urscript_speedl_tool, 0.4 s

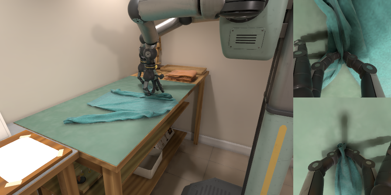R -23 367 1260, -4 98 17, 99 1 16, 2, tips 0 -9 146, 23 100 131, 0 11 148, -23 101 130. L 18 364 1007, 0 100 0, -74 0 -67, 0, tips 0 9 145, 23 -84 143, 0 -7 147, -23 -84 143. Base. Camera 1207, 0 36 93, 100 1 0

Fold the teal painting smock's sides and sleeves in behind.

speedl(in_tool([-0.012, -0.040, -0.126, 0.04, 0.07, -0.24]), a=5) # right
rq_move(254) # right
set_thumb([0.000, 0.046, -0.032]) # right
set_index([0.000, -0.024, 0.018]) # right
set_middle([0.000, -0.071, -0.049]) # right
set_ring([0.000, -0.024, 0.020]) # right
speedl(in_tool([0.010, 0.001, -0.083, 0.16, -0.05, 0.00]), a=5) # left
rq_move(255) # left
set_thumb([0.000, 0.000, 0.000]) # left
set_index([0.000, 0.000, 0.000]) # left
set_middle([0.000, 0.000, 0.000]) # left
set_ring([0.000, 0.000, 0.000]) # left
set_base([0.000, 0.000, 0.000])
